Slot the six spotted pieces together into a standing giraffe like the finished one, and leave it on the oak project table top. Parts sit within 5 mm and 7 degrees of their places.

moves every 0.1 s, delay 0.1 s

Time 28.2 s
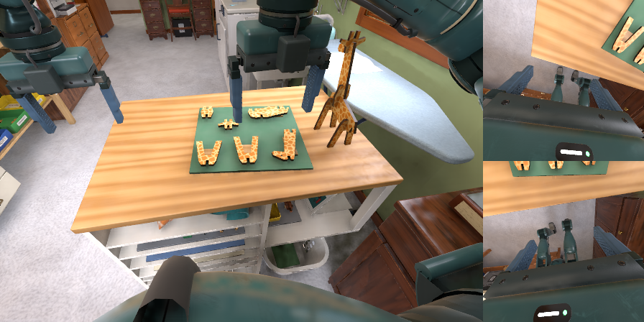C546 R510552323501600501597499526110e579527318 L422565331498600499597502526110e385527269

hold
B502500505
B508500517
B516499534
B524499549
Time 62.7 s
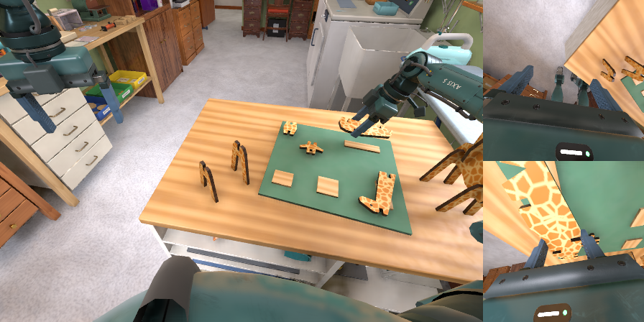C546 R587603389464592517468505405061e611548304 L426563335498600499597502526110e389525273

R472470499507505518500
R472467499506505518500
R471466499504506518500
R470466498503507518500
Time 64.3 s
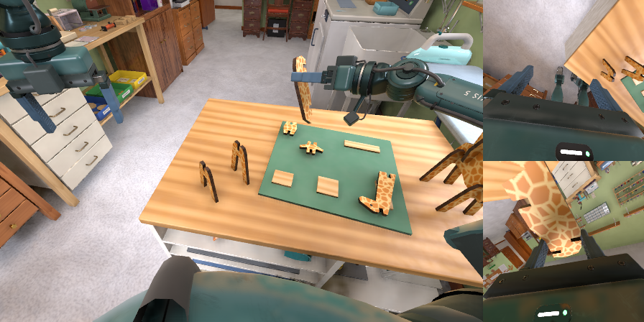C546 R534559381420520556441463428061e622547290 L426563335498600499597502526110e389525273

R469495490495508517500
R470496488495508517500e493493512
R473499488494508517500e491499513
R476504488493508516500e490505514
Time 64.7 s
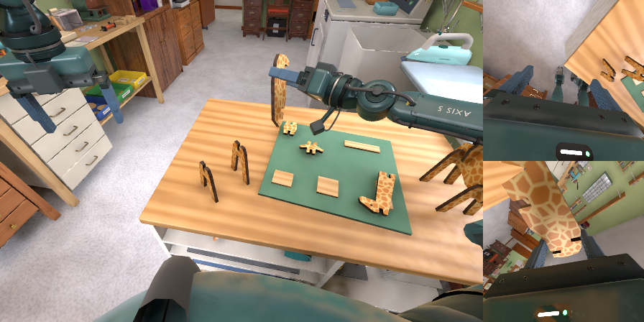C546 R520556377424504564446443439061e619546294 L426563335498600499597502526110e389525273

R476505488493508516500
R477507488493508516500
R479509487492508516500
R480511486492508515500
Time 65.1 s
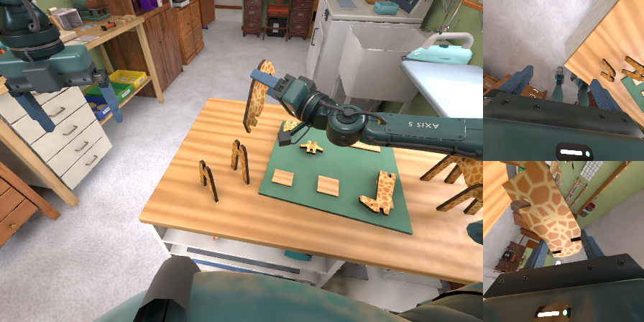C546 R510558372432494573455424452061e614549300 L426563335498600499597502526110e389525273

R482513485492508515500
R483516485491508515500
R486516485490508515500
R488516486490508515500
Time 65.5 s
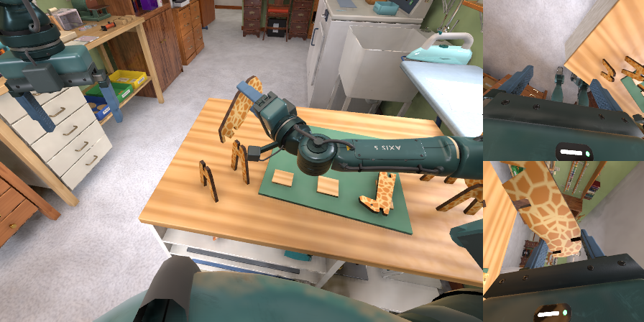C546 R502564365444490582469410468061e606558307 L426563335498600499597502526110e389525273

R489516487490508514500
R489517488489508513500
R490519487489508513500e475522505
R491522487490508512500e476522502
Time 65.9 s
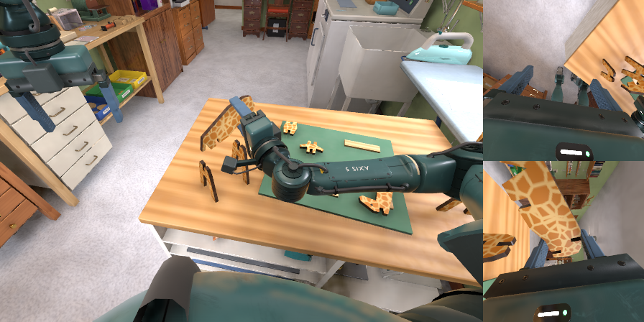C546 R496572359458494590489401488061e593571310 L426563335498600499597502526110e389525273

R493523489493506508500
R495522491496503505500
R498516495
R499508498
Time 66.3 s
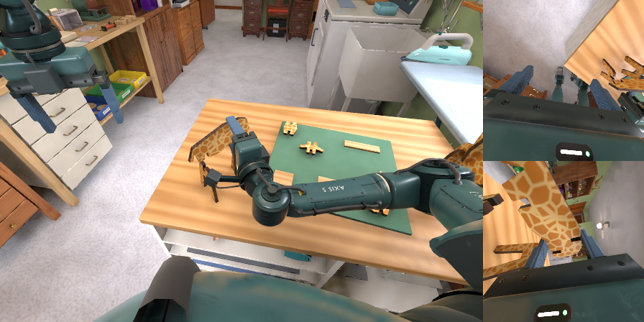C546 R494581355465498594499400498061e588578309 L426563335498600499597502526110e389525273

hold
hold
hold
R500500501
R500502501
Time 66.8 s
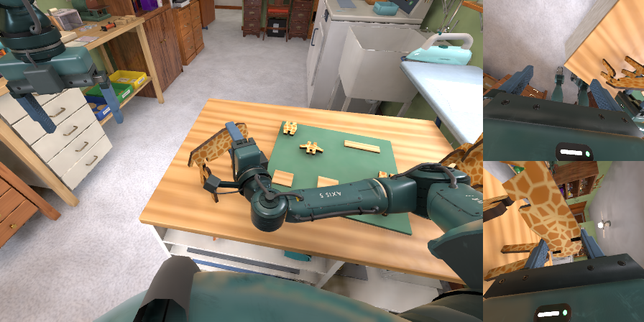C546 R494583354465498594500400498061e587579309 L426563335498600499597502526110e389525273

R500504500
R499506499
R499507500
R499507500
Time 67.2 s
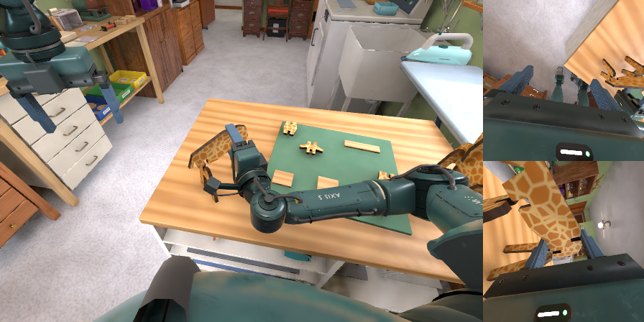C546 R494585354465498594500400498061e587580309 L426563335498600499597502526110e389525273

R500508500
R500509500
R500507500
R500505499
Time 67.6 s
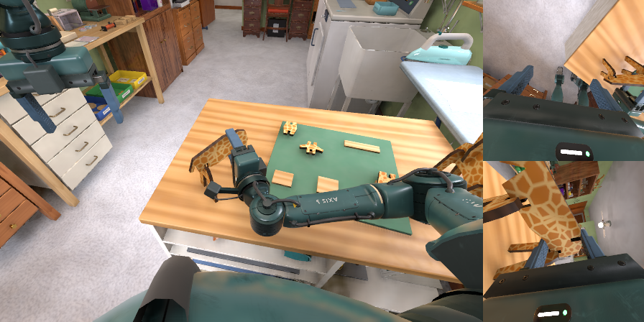C546 R493589354465498594500400498061e587581308 L426563335498600499597502526110e389525273

R500504499
R499503499
R499503499
R499504500
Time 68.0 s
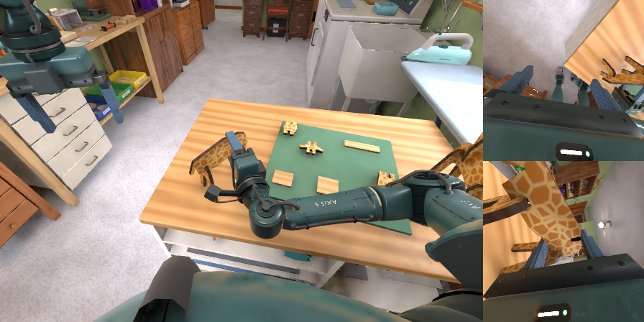C546 R493590354465498594500400498061e587582307 L426563335498600499597502526110e389525273

R500506500
R501508500
R501509500e500499500
R501508501
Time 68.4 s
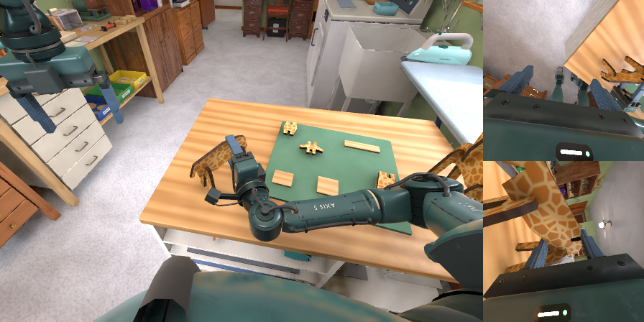C546 R493593354465498594500400498061e587583307 L426563335498600499597502526110e389525273

R500505501
R500504500
hold
R500503500
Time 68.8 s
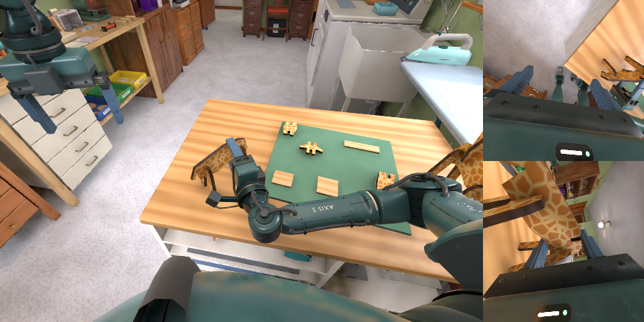C545 R491593353465497594500400497061e584582306 L424562335498600499597502525110e386524272

hold
hold
R500503500499500499523
hold
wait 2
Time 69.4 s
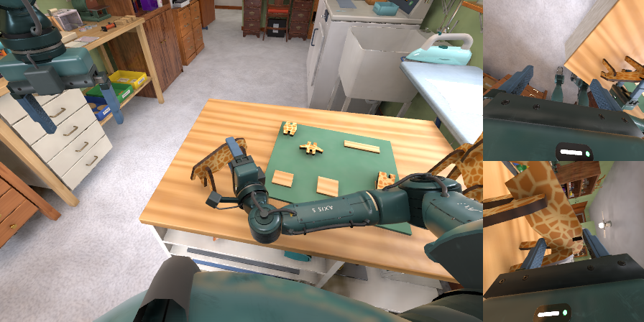C545 R491594353465498594499400497075e584582306 L424562335498600499597502525110e386524272

hold
hold
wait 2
R502500496500500500488
R503500492
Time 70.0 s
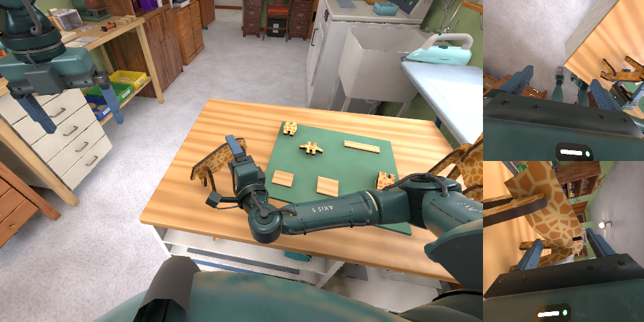C545 R491594353465498594499400498084e584582306 L424562335498600499597502525110e386524272

R504500488
R506500485
R508498481
R510495480499501498500
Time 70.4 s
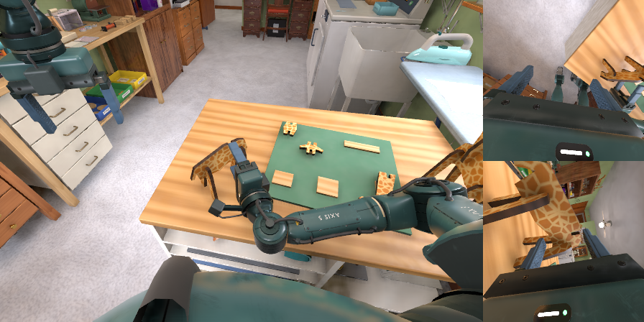C545 R494594347465498594499400498072e586583304 L424562335498600499597502525110e386524272

R516494485496503491500
R522495492494504485500e513487502
R525496502494504483500e516481504
R527497510493503483500e518479503
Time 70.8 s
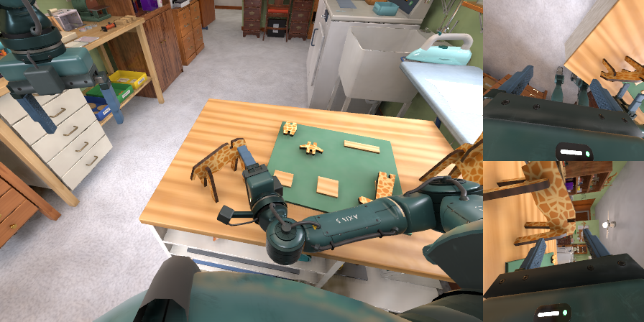C545 R501592342469509595483401504072e591580303 L424562335498600499597502525110e386524272

R529498517492503483500e520476502
R530499522492502483500e520473501
R530500526492501482500e520471499
R529502530492501483500e517473499
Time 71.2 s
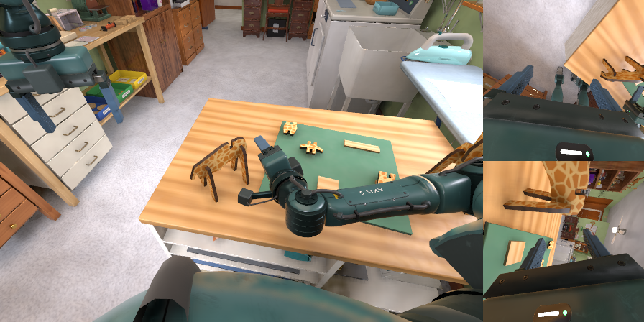C546 R517592352478529593456412517072e604568304 L426563335498600499597502526110e389525273

R529501534491501483500
R528501536490500483500
R525501538490499483500
R522503541490499484500
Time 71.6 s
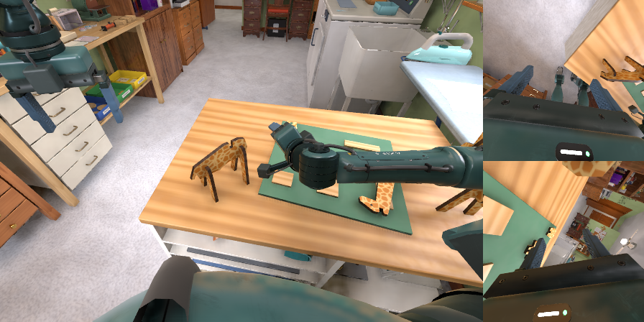C546 R528593366487544589437427527072e608559304 L426563335498600499597502526110e389525273

R519504543490498484500
R518506544489497484500
R517509543489497484500
R516511540489496485500
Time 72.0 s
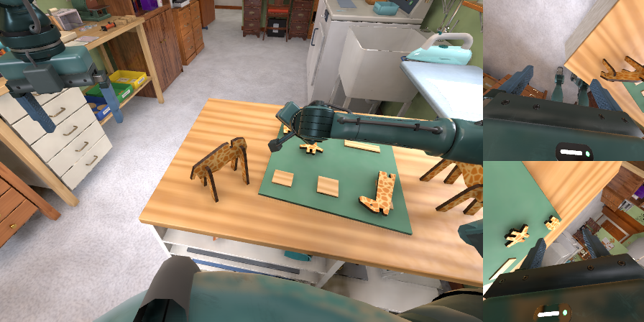C546 R536595385497560580421449535072e606554308 L426563335498600499597502526110e389525273

R514512537488496485500
R511513535488496485500
R509515530487495486500
R508516525487494486500
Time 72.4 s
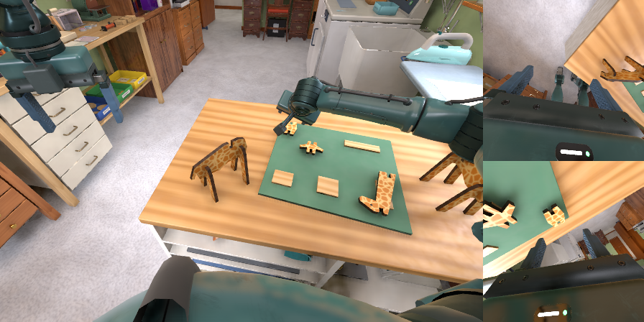C546 R542601403508574567409478536072e594551317 L426563335498600499597502526110e389525273

R507518519488494487500
R504520513489495489500
R502518507493497493500e481500508
R501514503497498497500
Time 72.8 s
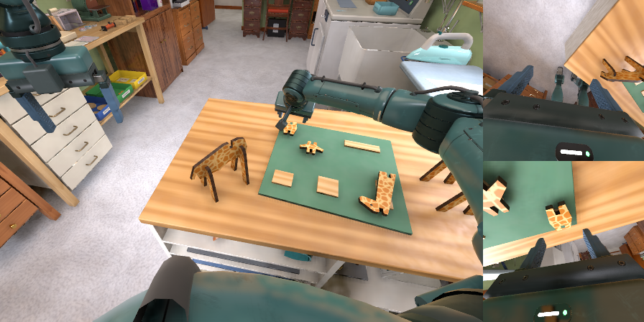C546 R544609409516582555405498531072e583551322 L426563335498600499597502526110e389525273

R501507501499499499500
hold
hold
hold
R501503500
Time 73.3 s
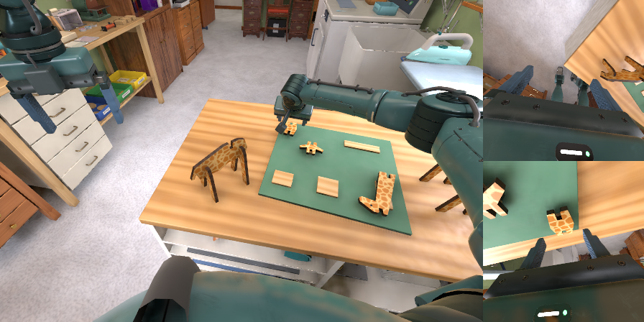C546 R544612409516582555405499530072e582552323 L426564335498600499597502526110e389525273

R500507500
R499511500
R499514500
R499514500
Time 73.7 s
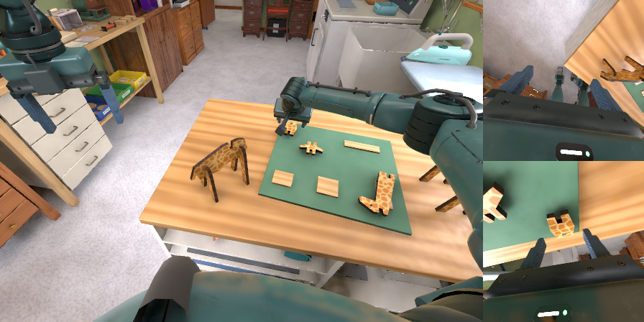C546 R544614410516582555405499530072e581553323 L426563335498600499597502526110e389525273

R499511500
R500507499
R500505499
hold
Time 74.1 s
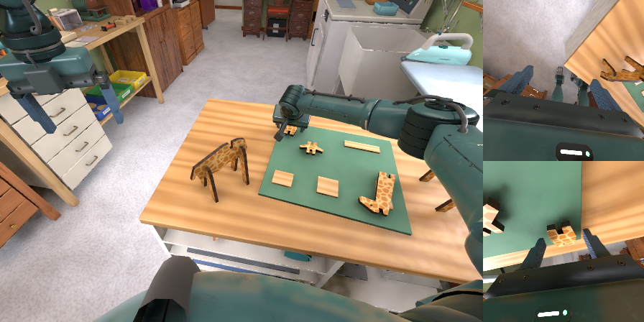C546 R544619409516582555405499530072e580555322 L426564335498600499597502526110e389525273

R500501500
hold
hold
R500500500500500500460
R500500500500500500460
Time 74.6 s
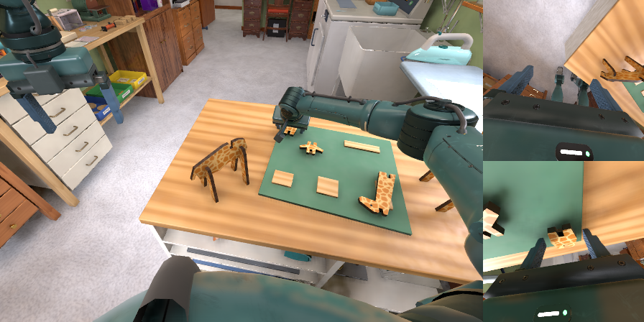C546 R544620409516582555405499530072e580556322 L426563335498600499597502526110e389525273

R500500500500500500460
R500500500500500500460
R500500500500500500460
R500500500500500500490
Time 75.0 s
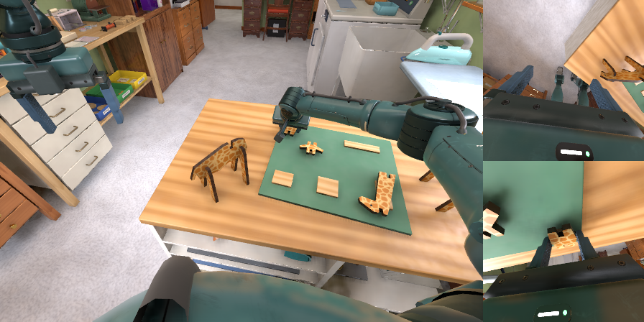C546 R544620409516582555405499530047e580556322 L426563335498600499597502526110e389525273

R500498501500500500490
R500496501500500500490
R500492501
R500489501
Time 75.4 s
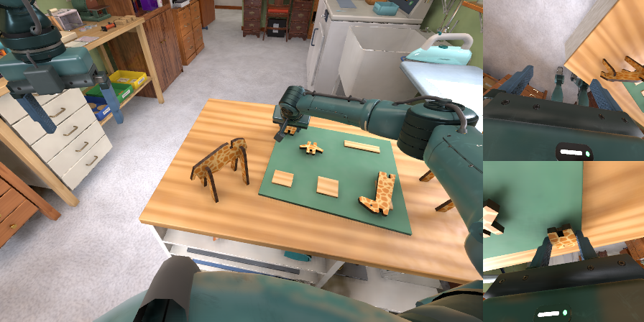C546 R544619409516582555405499530047e580555322 L426563335498600499597502526110e389525273

R500488500
R500487500
R500488501
R500491500
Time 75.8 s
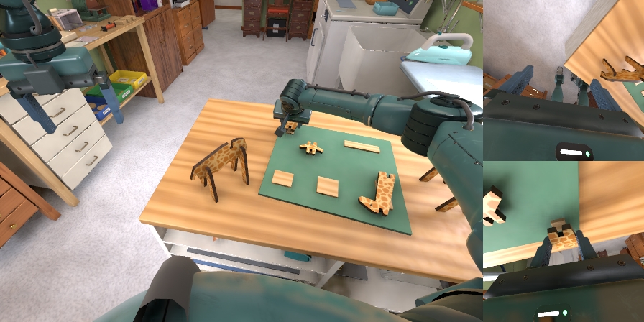C546 R544613410516582555405499530047e581553323 L426563335498600499597502526110e389525273

R500495500
hold
hold
hold
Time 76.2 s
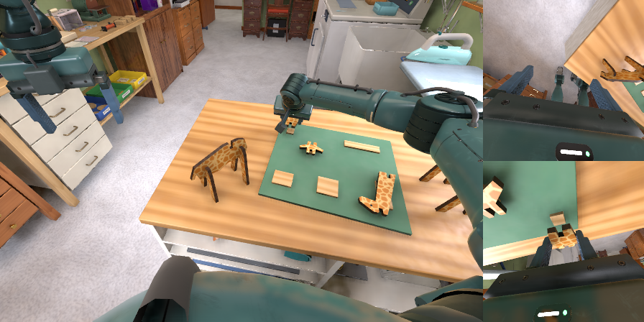C546 R544611410516582555405499530047e582552323 L426564335498600499597502526110e389525273

R496493497498501503500
R492485493496501506500
R487479487493502510500
R483479483490503513500
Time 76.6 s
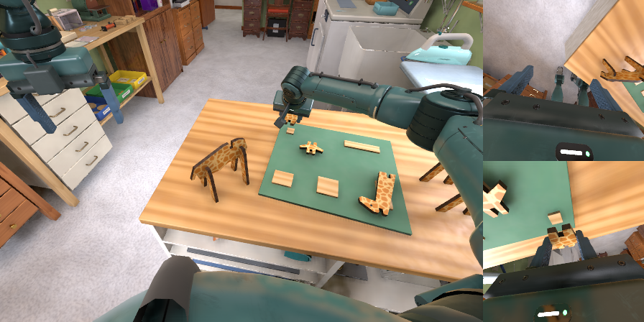C546 R542607408512585551405494532047e582551322 L426564335498600499597502526110e389525273

R479479480488504514500
R476478478487504514500
R475478476487505514500
R475479474487505514500
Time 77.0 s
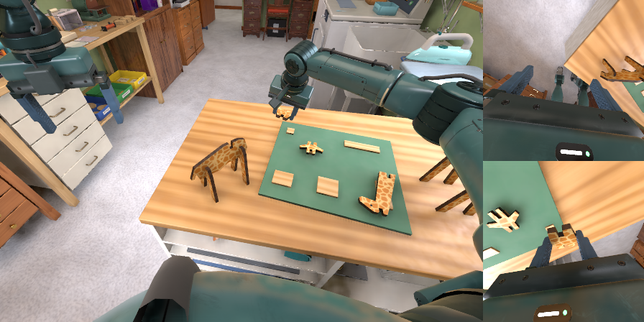C546 R532597399496594535410481539047e584548322 L426564335498600499597502526110e389525273

R475478472486505514500e500492501
R476477471486505513500
R475478470486505512500
R474480469485504512500
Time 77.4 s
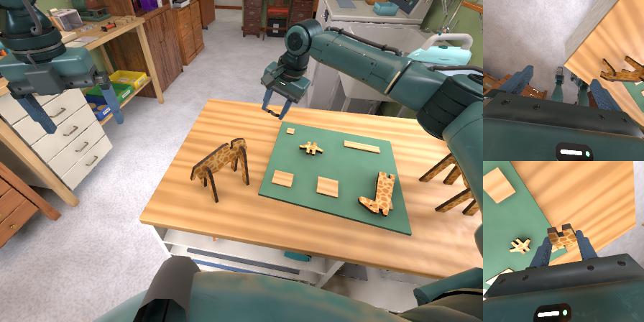C545 R520586386479596517418473551047e582544322 L424562335498600499597502525110e386524272

R475481469484504512500
R476482469484505512500
R477484469484505511500
R477487470484504510500
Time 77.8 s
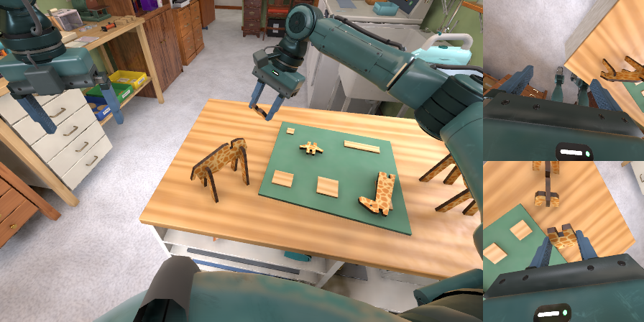C545 R508577370460592494429473565047e581544322 L424562335498600499597502525110e386524272

R478489472484503510500
R480492475483504510500e499505500
R482494477483504509500
R484496479483503508500
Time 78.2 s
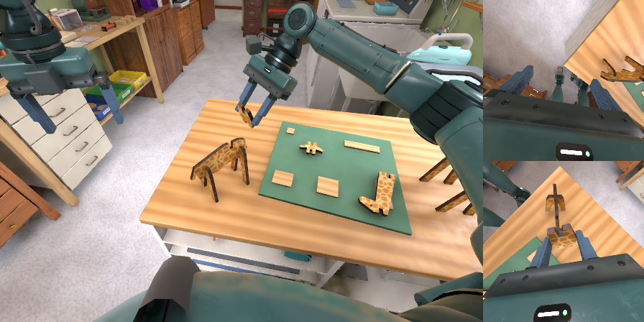C546 R502575361449583477435480573047e583548323 L426564335498600499597502526110e389525273

R485499483483503508500
R486501488483503509500
R488503491483503508500
R489505494485503507500
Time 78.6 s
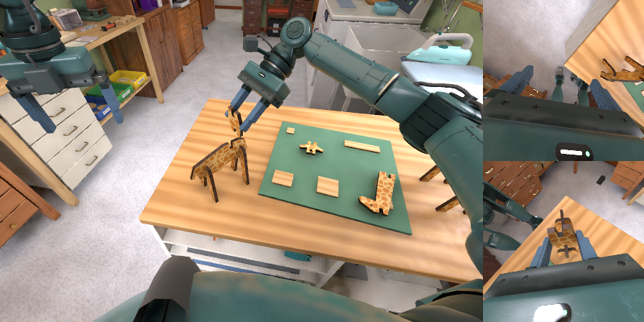C546 R496575354438568461440492580047e581552323 L426563335498600499597502526110e389525273

R493507496490502505500
R496506498494501503500
R499503499497501502500
hold
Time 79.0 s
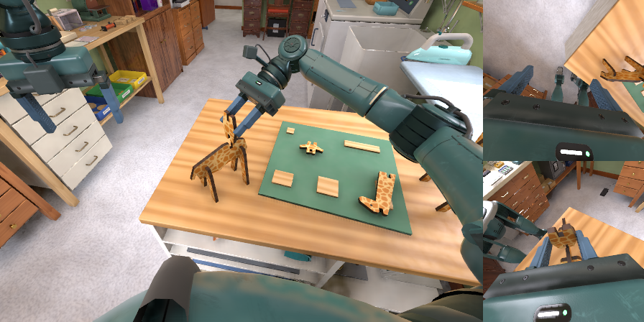C546 R493577353433557453443500582047e579557323 L426563335498600499597502526110e389525273

R500500500
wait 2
R500501500
R499502500
R499504500
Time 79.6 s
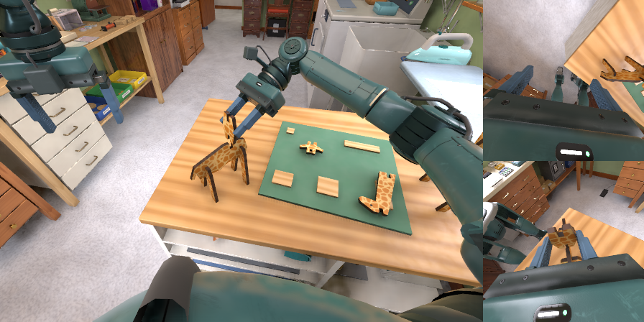C546 R493578353432557453443499582047e579558322 L426563335498600499597502526110e389525273

R499505500
R500508500
R500510500
R500510500
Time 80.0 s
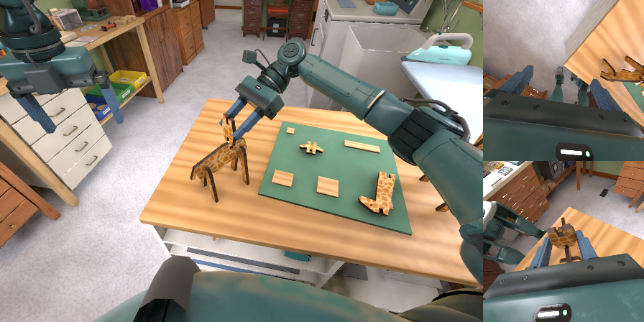C546 R493580353432557453443499582047e579559322 L426563335498600499597502526110e389525273

R499509500
R500509500
R500510499
R501512499
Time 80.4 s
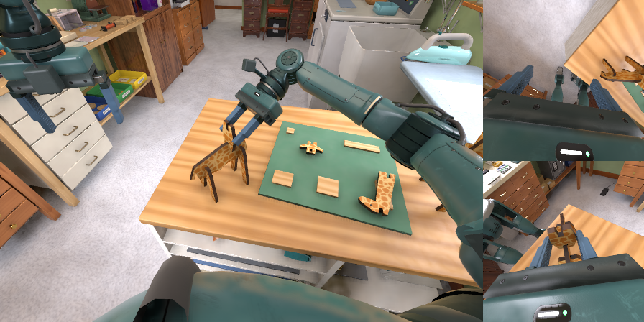C546 R492584353432557453443499582047e578561322 L426563335498600499597502526110e389525273

R500513500
R500507500
R500504500
hold
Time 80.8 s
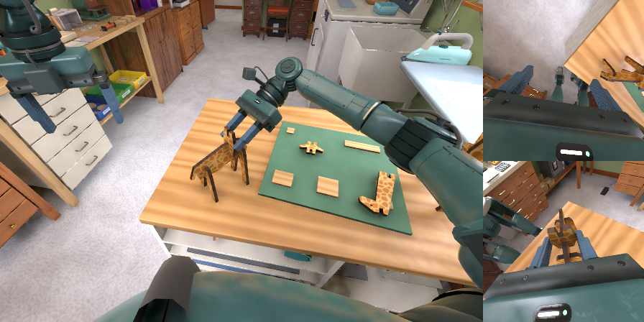C546 R492588352432557453443499582047e578563321 L426563335498600499597502526110e389525273

hold
R500503500500500499500
hold
R500503500500500499523
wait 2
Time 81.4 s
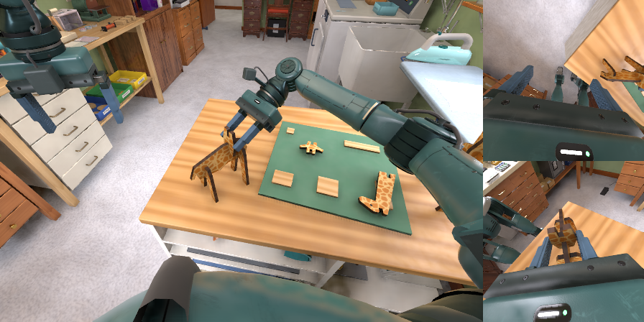C546 R493588353432557453443499582048e578563321 L426563335498600499597502526110e389525273

hold
hold
hold
hold
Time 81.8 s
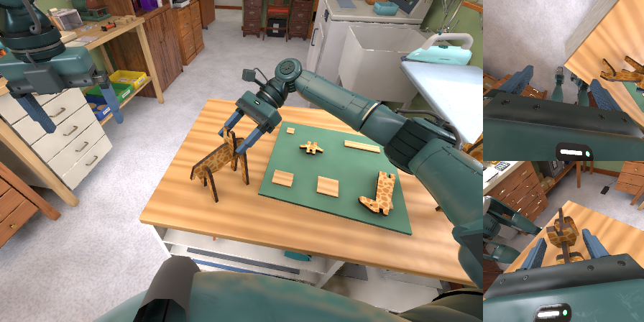C546 R493589352433557453443500582070e578563321 L426563335498600499597502526110e389525273

hold
R503498502500500500489e503495500
R507496504
R510493506
R511491507
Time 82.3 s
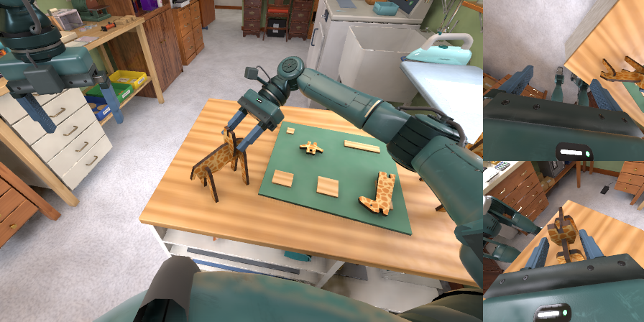C546 R495588354433557453443500582059e579561321 L426563335498600499597502526110e389525273

R514491507501500499500
R519493505504499498500
R530497501508497494500
R541500497512496491500
